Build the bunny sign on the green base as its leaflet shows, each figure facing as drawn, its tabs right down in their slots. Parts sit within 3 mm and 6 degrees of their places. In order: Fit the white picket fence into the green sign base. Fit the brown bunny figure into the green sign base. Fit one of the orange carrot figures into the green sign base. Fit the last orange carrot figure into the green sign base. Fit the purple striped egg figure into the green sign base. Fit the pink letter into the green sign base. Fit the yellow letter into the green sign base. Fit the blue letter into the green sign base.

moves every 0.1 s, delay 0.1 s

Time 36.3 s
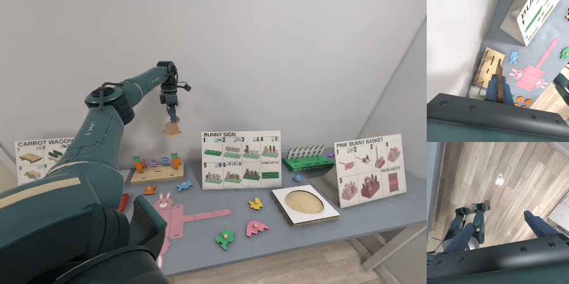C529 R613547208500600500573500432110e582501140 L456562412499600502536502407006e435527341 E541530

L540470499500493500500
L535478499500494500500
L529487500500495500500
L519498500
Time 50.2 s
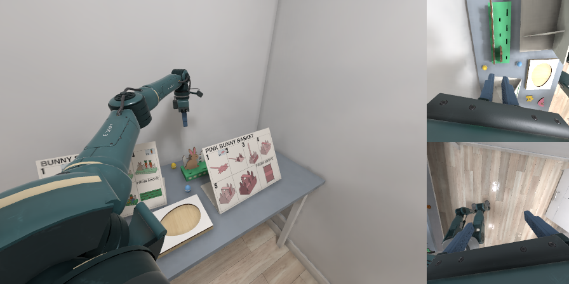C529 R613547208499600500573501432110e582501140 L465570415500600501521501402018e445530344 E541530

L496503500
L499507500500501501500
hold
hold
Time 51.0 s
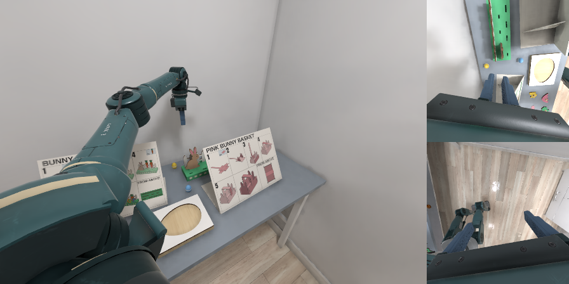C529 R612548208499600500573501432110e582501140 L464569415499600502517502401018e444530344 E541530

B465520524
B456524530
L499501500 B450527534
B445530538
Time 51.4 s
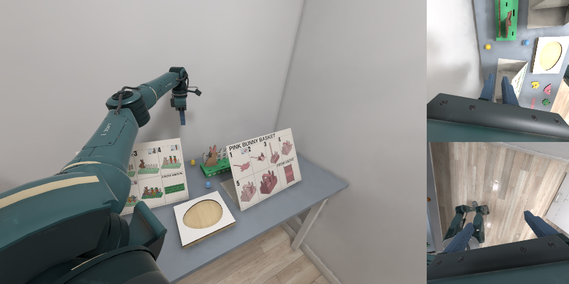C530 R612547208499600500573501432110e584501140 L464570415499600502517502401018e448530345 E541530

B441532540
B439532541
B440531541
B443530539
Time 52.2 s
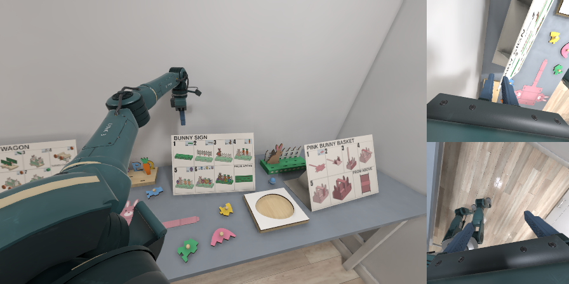C529 R613547208500600500573500432110e584501140 L464570415500600502517502401018e448530345 E541530

B481510513
B492505506
hold
hold
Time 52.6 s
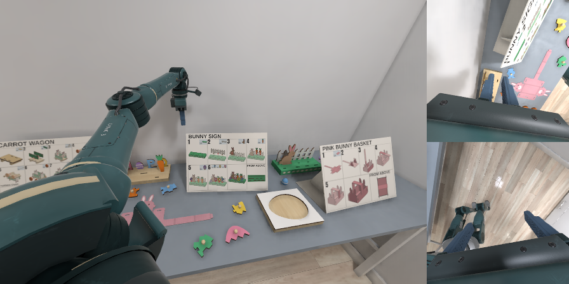C529 R613547208500600500573500432110e582501141 L464569415500600502517502401018e444530344 E541530

hold
hold
hold
hold
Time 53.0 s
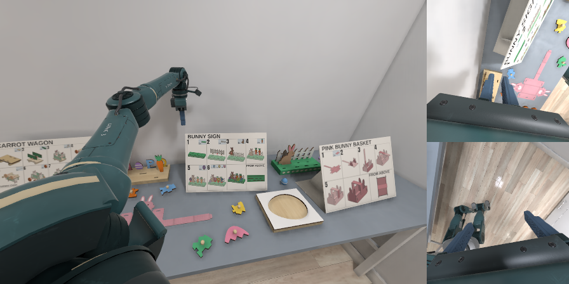C529 R613547208499600500573501432110e582501141 L464570415499600502517502401018e444530344 E541530

hold
L493495499
L484491498
L472495496
L462503495
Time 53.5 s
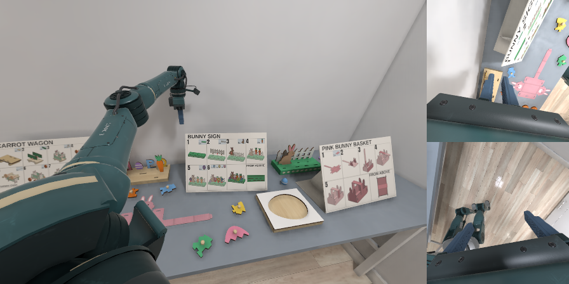C529 R613547208499600500573501432110e582501140 L461568415499600502517502401018e442529343 E541530

L455514493
L455522492
L457530493
L462535495
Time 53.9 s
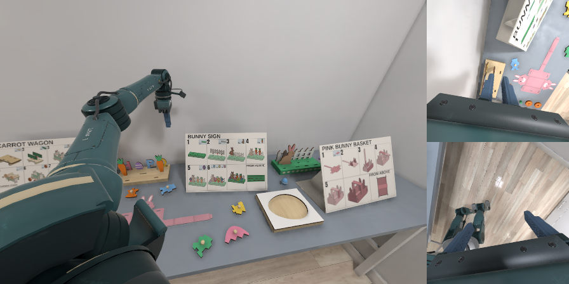C529 R613547208499600500573501432110e582501140 L444573412499600502517502401018e429533340 E541530

L467540496499501500500
L473543497
L479546498
L485547498
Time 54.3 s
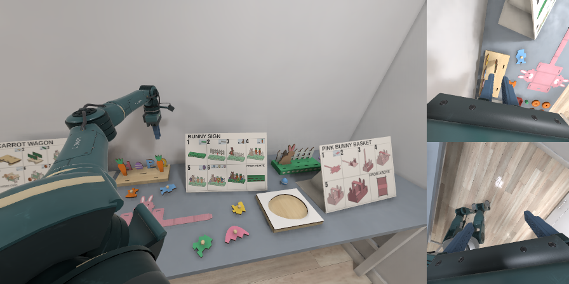C529 R613547208499600500573501432110e582501140 L430589410499600501516501401018e421540336 E541530

L492541498
L496532499
L499521501
L500513502
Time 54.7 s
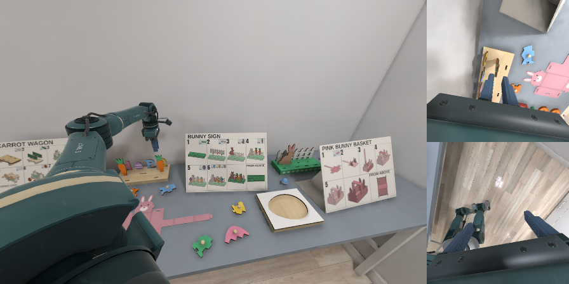C529 R613547208499600500573501432110e582501140 L425606410499600501516501401018e419544335 E541530

L500506501
hold
hold
hold
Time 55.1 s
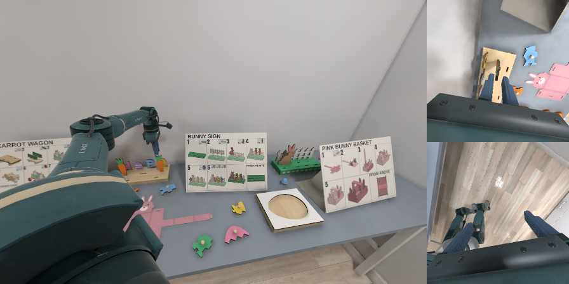C529 R613547208499600500573501432110e582501140 L425609410499600501516501401018e420545336 E541530

hold
L500508500
L501518500500500499500
L501526501
L502527501
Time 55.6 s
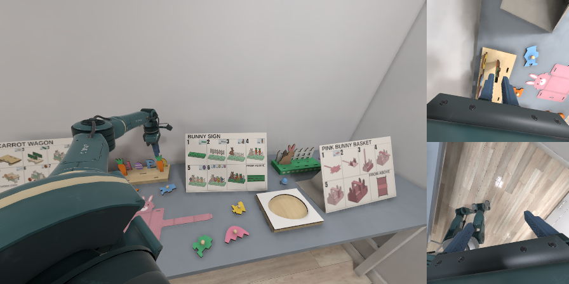C529 R613547208499600500573501432110e582501140 L425613410500600501516501401018e420546336 E541530

L502524500
L500519500
L500514500
L500510501
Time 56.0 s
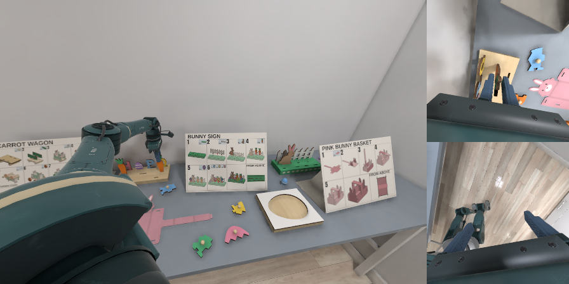C529 R613547208499600500573501432110e582501140 L426623410500600501516501401018e423550337 E541530

L501505501
hold
hold
L499500500500500500482
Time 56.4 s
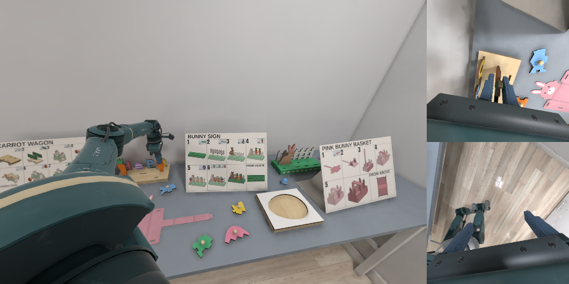C529 R613547208499600500573501432110e582501140 L426626411500600501516501401018e424551338 E541530

L499500500
hold
hold
hold
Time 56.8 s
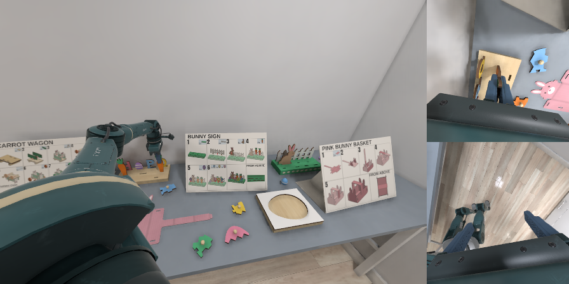C529 R613547208499600500573501432110e582501140 L426626411500600501516501401006e424551338 E541530

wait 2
L500491500
L501482500
L500473499
L500467499
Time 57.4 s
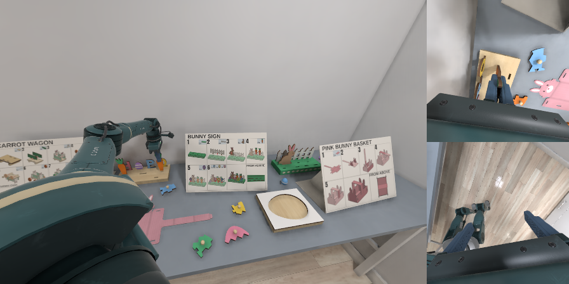C529 R613547208499600500573501432110e582501140 L426622411500600501516501401005e423549337 E541530

L501459499500499500500
Re500500500 L504452499e493484496
L508448500500498500500e498484498
L511447500500498500500e502485501
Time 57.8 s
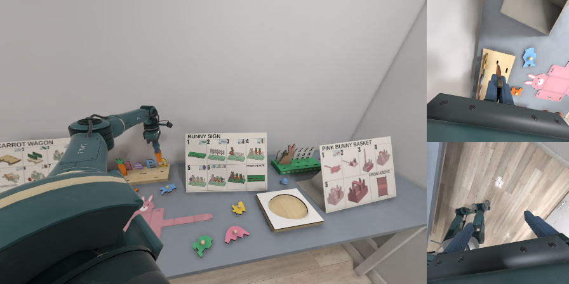C529 R613547208499600500573500432110e582501140 L427605410500600502517502401005e419544335 E541530

L517447501500497500500e508485505
L523447502500497500500
L527449502499496501500
L529451501499495501500
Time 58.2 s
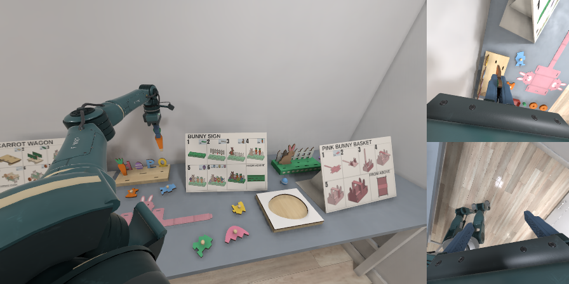C529 R613547208500600500573500432110e582501140 L433583411501600502521502402005e422537336 E541530

L532455500500493500500
L534458499500493500500
L538461499500493500500
L543464498500492500500
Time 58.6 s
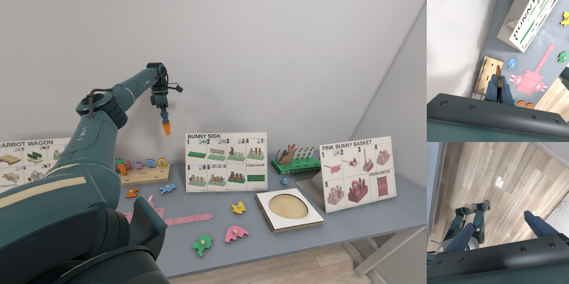C529 R613547208500600500573500432110e582501140 L446563411500600502529502404005e431529340 E541530

L546471498500491500500
L545477498500492500500
L539488498500493500500
L531498498500494500500
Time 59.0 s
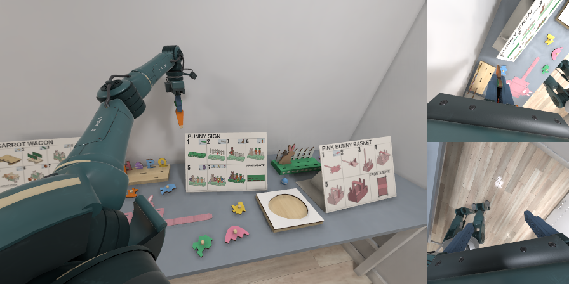C529 R613547208500600500573500432110e582501140 L464550410500600502540502409005e444522342 E541530

L518507499500496500500
L507510500
L501508501
hold
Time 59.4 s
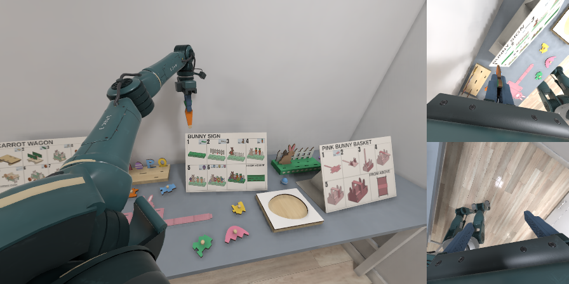C529 R613547208499600500573501432110e582501140 L473552409499600502546502411005e448523343 E541530

L500500500
hold
B501500500
B504498498
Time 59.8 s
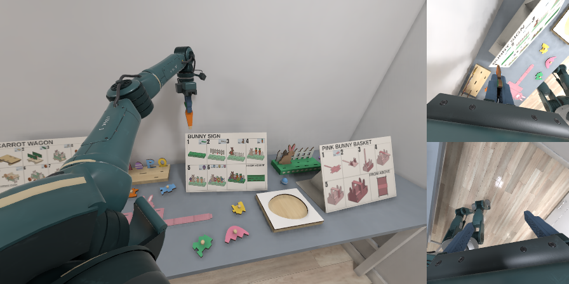C529 R613547208499600500573501432110e582501140 L473552410499600502546502411005e448523343 E541530

B511494496
B519489492
B527484489
B534480486
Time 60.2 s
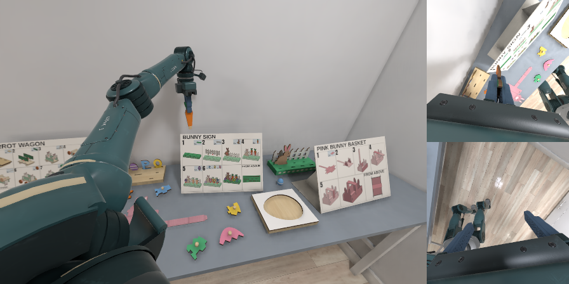C529 R613547208500600500573500432110e581501140 L473552410500600502546502411005e446523342 E541530

B540477483
B546473480
B551470478
B556467477
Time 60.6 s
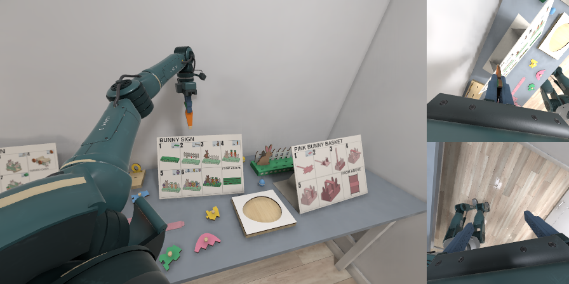C529 R613547208500600500573500432110e580501140 L473552410500600502546502411005e444523341 E541530

B559466476
B561464475
B562463474
B562463473
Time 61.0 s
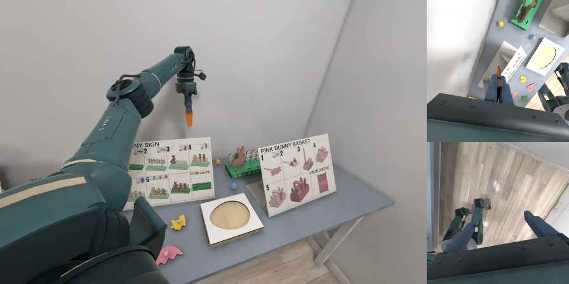C529 R613547208500600500573500432110e579501140 L473553410499600502546502411005e443523341 E541530

B562463473
B561464474
B558466476
B554469478
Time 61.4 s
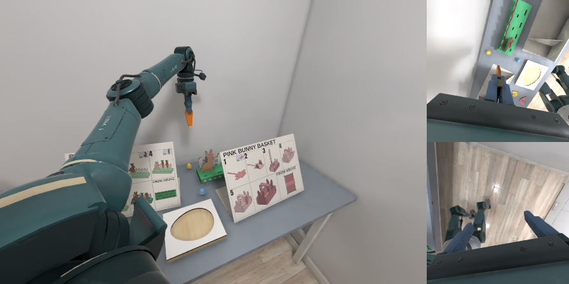C529 R613547208499600500573501432110e579501140 L473552410499600502546502411005e443523341 E541530

B549472480
B544475481
B538478484
B531481487
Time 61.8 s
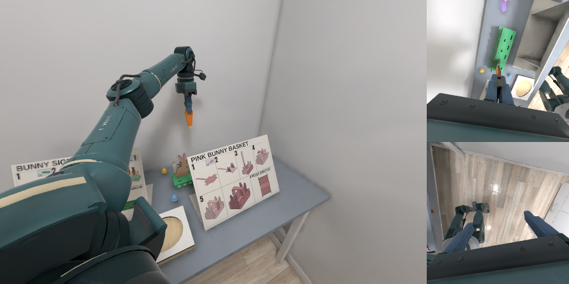C529 R612547208499600500573501432110e580501140 L473553410499600502546502411005e445523341 E541530

B524486490
B516491493
L498500500500500499500 B509496496
hold
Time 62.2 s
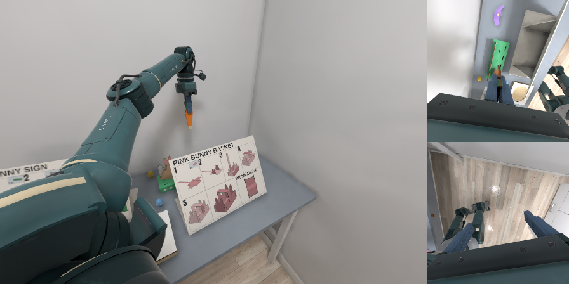C529 R612547208499600500573501432110e581501140 L473552410499600502546502411005e447523342 E541530

hold
hold
hold
L501500500
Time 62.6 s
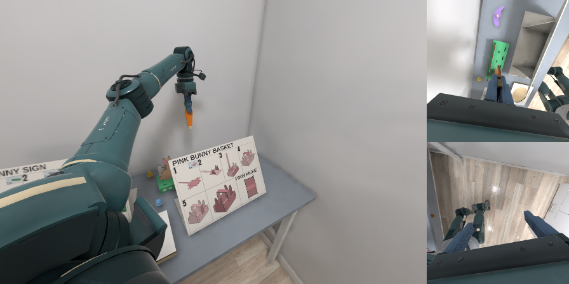C529 R613547208499600500573501432110e582501141 L473552410500600502546501411005e448523343 E541530

hold
hold
L501507500
L502516500
L502530501
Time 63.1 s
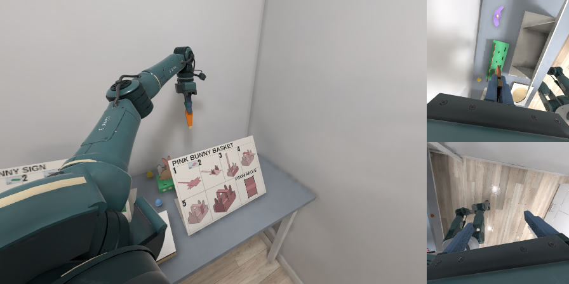C529 R613547208499600500573501432110e582501141 L473553410500600502546502411005e447523343 E541530

L502540502
L502548502
L502550501
L502551501500501500500
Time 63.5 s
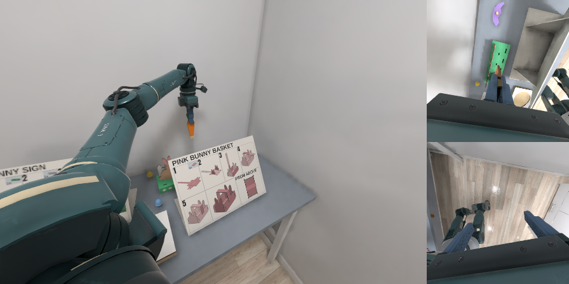C529 R613547208499600500573501432110e582501140 L474569410500600502546502411005e442531343 E541530

L503551501
L504550499
L503548498
L502546499
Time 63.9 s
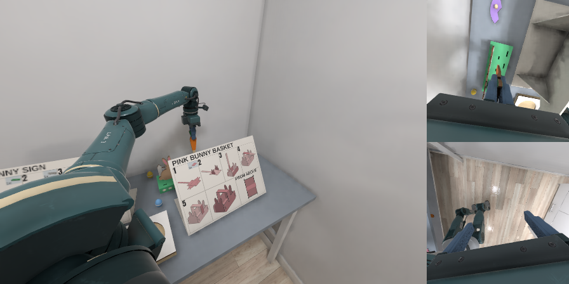C529 R613547208499600500573501432110e582501140 L475590410499600501545501411005e439539344 E541530

L502543499
L502536500
L502528500
L501519500
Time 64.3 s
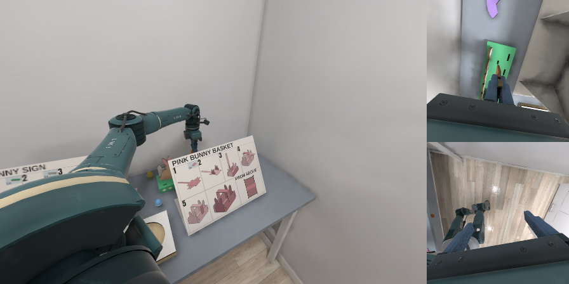C529 R613547208499600500573501432110e582501140 L476608410500600501545501411005e439546344 E541530

L500513499
L499507499
hold
L500500500
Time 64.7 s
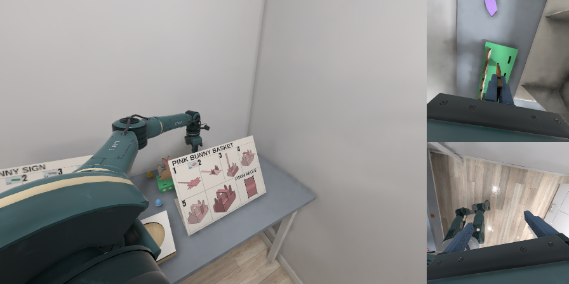C529 R613547208499600500573501432110e582501140 L476614410500600502545502411005e439548344 E541530

hold
hold
L499501500
L499503499
L499506499
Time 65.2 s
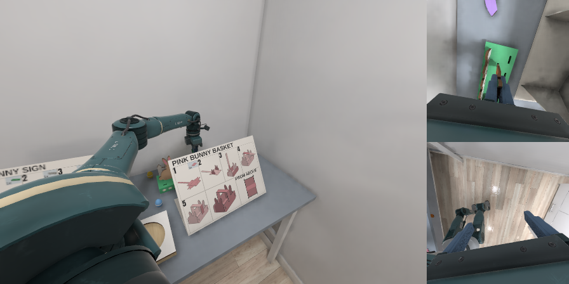C529 R613547208499600500573501432110e582501140 L476615410500600502545502411005e439548344 E541530

L499506499
L500506500
L501505500
L501505500
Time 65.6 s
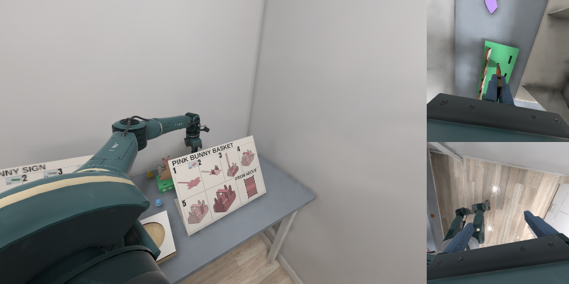C529 R613547208499600500573501432110e582501140 L476617409500600501545502411005e439549344 E541530

L500505501
L500505501
L500506500
L500506500
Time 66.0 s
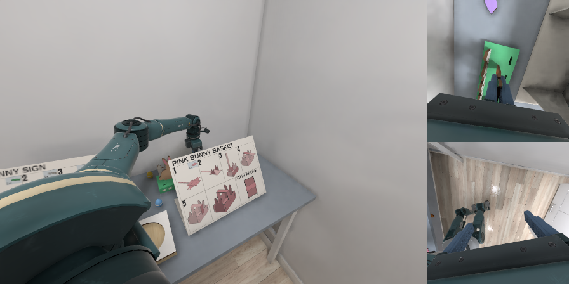C529 R613547208499600500573501432110e582501140 L476619410500600502545502411005e440550344 E541530

L500506500
L500506500
L500506500
L500504500
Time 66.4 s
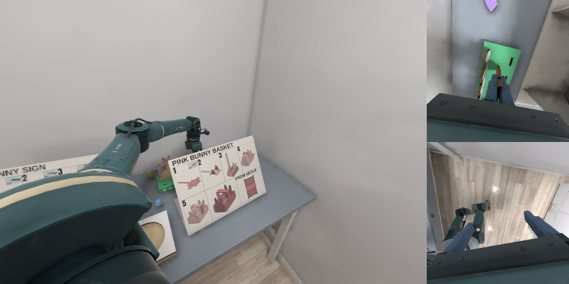C529 R613547208499600500573501432110e582501140 L476622410500600502545502411005e440551344 E541530

hold
hold
L500501501
hold
hold
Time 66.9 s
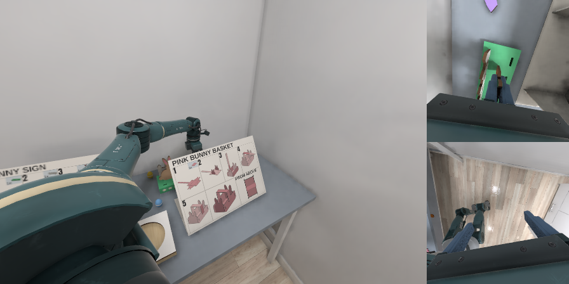C529 R613547208499600500573501432110e582501141 L476622410500600501545501411005e441551344 E541530

L500501500
L500500500500500500500
hold
hold
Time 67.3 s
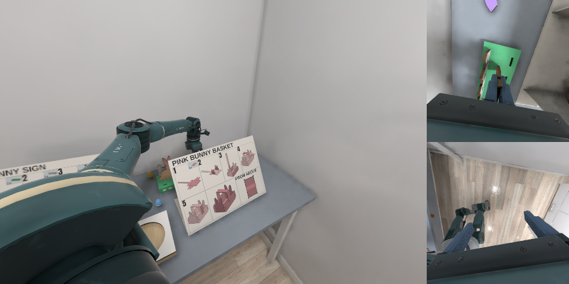C529 R613547208499600500573501432110e582501141 L476622410500600501545501411005e441551344 E541530

hold
L500500500500500500514
L500500500500500500512
hold
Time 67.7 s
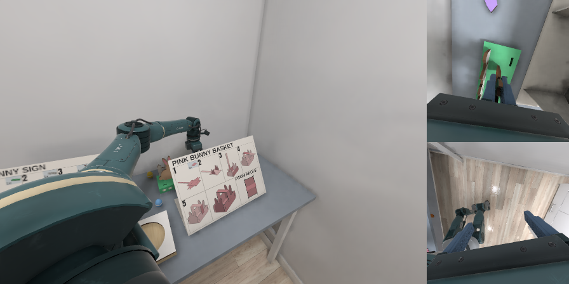C529 R613547208499600500573501432110e582501140 L476622410500600501545501411015e441551344 E541530

hold
hold
hold
L500490500
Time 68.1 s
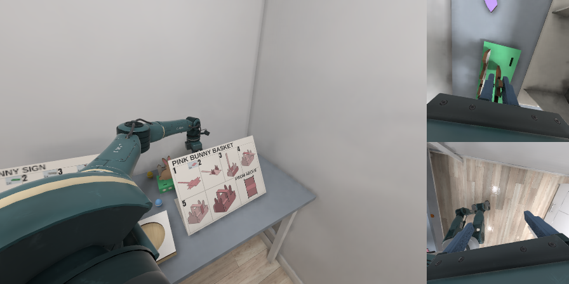C529 R613547208499600500573501432110e582501140 L476622410500600501545501411017e441551344 E541530

L500478500
L499463499501501500500
L497452498500502500500
L491446498500504500500
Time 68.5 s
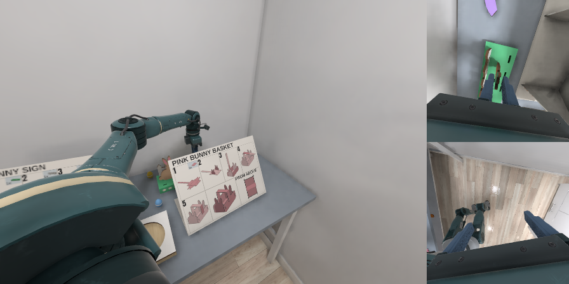C529 R613547208499600500573501432110e582501140 L476611409500600502544502410017e439548344 E541530

L487446498500507500500
L482446499500509501500
L479446500499509500500
L478448501499510500500
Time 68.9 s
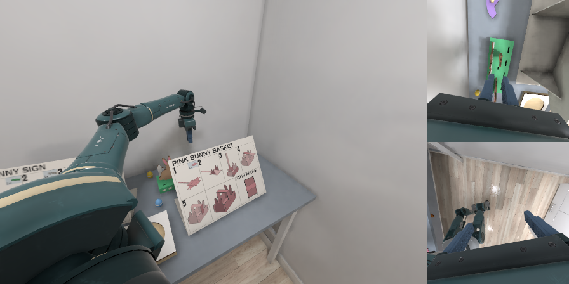C529 R613547208499600500573501432110e582501140 L470588409500600502535502406017e434541342 E541530

L477452501500510501500
L480460500500510501500
L483471500500509500500
L489489499
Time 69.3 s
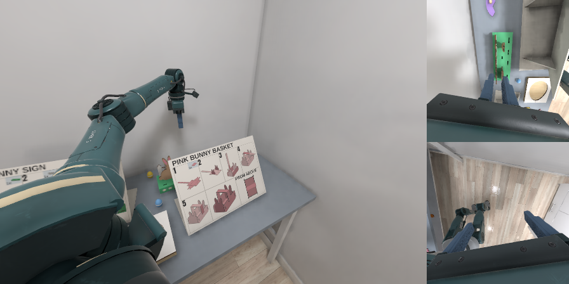C529 R613547208499600500573501432110e582501141 L461569409500600502521502402017e433534341 E541530

L494503499500502501500
L498507499499501501500
L500504500
L500501500500500500500
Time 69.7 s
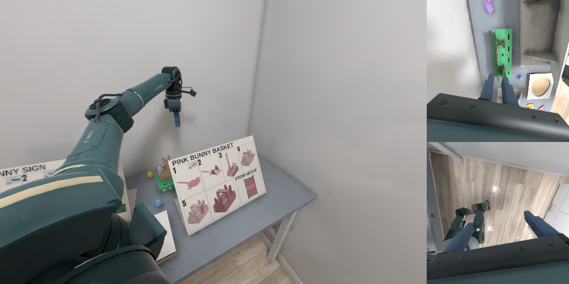C529 R613547208499600500573501432110e582501140 L459569409500600501517501402017e432534341 E541530

hold
hold
hold
B497502501
B492505502
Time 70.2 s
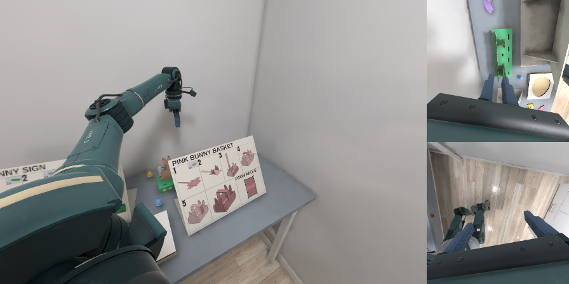C529 R613547208499600500573501432110e582501140 L459569409500600502517502402017e432534341 E541530

B485508504
B479512506
B473515508
B467518510
